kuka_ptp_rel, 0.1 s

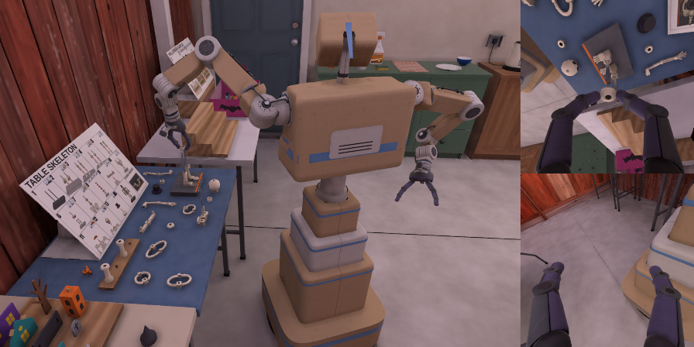R joints -36 81 -30 118 -62 14 71, -113 -324 54, -65 56 -51, 74 62 -26, 126, tips 0 -74 146, 0 74 147. L joints 133 23 115 97 58 28 22, 318 557 214, 17 -15 -97, 65 76 0, 22, tips 0 21 146, 0 -18 145. Torso joints 437. Base. Camera -1024 586 881, 82 -23 -53, -27 -96 -1

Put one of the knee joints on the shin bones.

L: PTP_REL {A1 0.22, A2 0.85, A3 -0.32, A4 -0.29, A5 0.34, A6 0.19, A7 -0.45}
L: GRIP(6.6)
